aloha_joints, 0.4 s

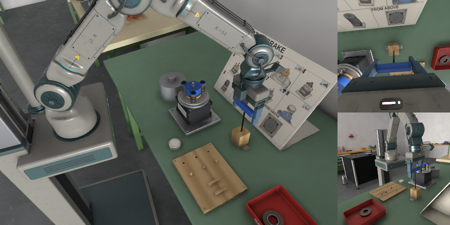R joints 16 40 -2 86 2 54 -29, 609 -177 158, -1 0 -100, 16 -99 -1, 84. Torso joints 545. Base. Camera 247 -672 737, 15 70 -70, 95 -29 -8
[0.287, 0.706, -0.040, 1.504, 0.035, 0.939, -0.498, 0.76, 0.545, 0.000, 0.000, 0.000]

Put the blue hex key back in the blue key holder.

[0.287, 0.712, -0.040, 1.507, 0.036, 0.930, -0.495, 0.67, 0.545, 0.000, 0.000, 0.000]
